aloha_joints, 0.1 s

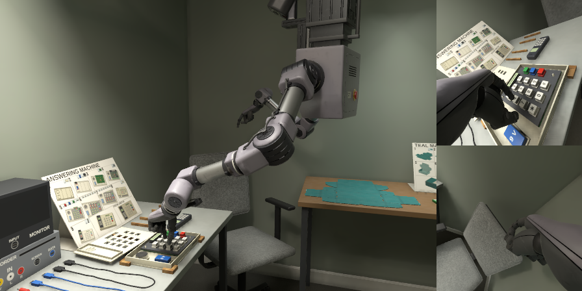R joints 34 28 98 28 -94 4, 592 -425 369, 0 0 -100, 100 0 0, 0, tips 33 78 94, 26 110 121, 5 40 64, -11 37 59, -27 36 54. L joints -19 54 85 86 -32 -41, 377 548 70, 7 -6 -100, -96 28 -9, 13, tips 15 -27 124, 22 -66 126, 5 -43 74, -11 -40 66, -27 -38 59. Torso joints 730. Base. Camera -374 1344 543, 55 -82 -14, -83 -56 -1
[-0.327, 0.951, 1.482, 1.494, -0.563, -0.708, 0.14, 0.015, -0.027, 0.124, 0.022, -0.066, 0.126, 0.005, -0.043, 0.074, -0.011, -0.040, 0.066, -0.027, -0.038, 0.059, 0.591, 0.491, 1.719, 0.493, -1.646, 0.072, 0.00, 0.033, 0.078, 0.094, 0.026, 0.110, 0.121, 0.005, 0.040, 0.064, -0.011, 0.037, 0.059, -0.027, 0.036, 0.054, 0.730, 0.000, 0.000, 0.000]

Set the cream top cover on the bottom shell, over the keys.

[-0.351, 0.906, 1.529, 1.189, -0.497, -0.341, 0.13, 0.015, -0.027, 0.124, 0.023, -0.066, 0.126, 0.005, -0.043, 0.074, -0.012, -0.040, 0.065, -0.027, -0.038, 0.060, 0.592, 0.491, 1.719, 0.492, -1.646, 0.071, 0.00, 0.033, 0.078, 0.094, 0.027, 0.110, 0.121, 0.005, 0.040, 0.064, -0.011, 0.037, 0.059, -0.027, 0.036, 0.054, 0.730, 0.000, 0.000, 0.000]
